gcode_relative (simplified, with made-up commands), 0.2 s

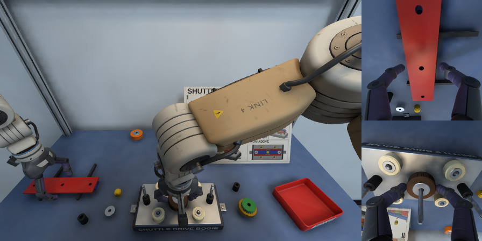R 344 8 65, 21 2 -98, -8 100 1, 55, tips 0 -37 146, 0 35 147. L 412 396 29, 1 -11 -99, 100 2 0, 68, tips 0 43 146, 0 -42 147. Base. Camera 112 2 507, 81 -1 -59, -1 -100 0

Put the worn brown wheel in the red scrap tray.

T1 G91 G1 X0.0 Y0.0 Z0.0 A0.0 B0.0 C0.0 S37.8
T1 M100 (thumb) 0.0 14.7 -3.5
T1 M100 (index) 0.0 -15.8 -4.7
T2 G91 G1 X0.0 Y0.0 Z0.0 A0.0 B0.0 C0.0 S67.7
